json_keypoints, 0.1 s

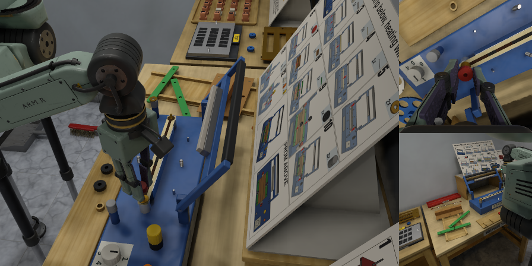R 596 -351 133, 0 2 -100, 49 87 1, 23. Base. Camera 793 -821 660, -13 76 -64, 99 14 -4
{"arm": {"points": [596.6, -352.8, 253.4, 585.7, -369.6, 133.1, 606.4, -332.3, 133.6]}, "base": [0.0, 0.0, 0.000]}

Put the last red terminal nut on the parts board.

{"arm": {"points": [592.6, -353.6, 266.8, 586.6, -359.8, 146.7, 597.8, -343.3, 147.0]}, "base": [0.0, -0.1, 0.000]}
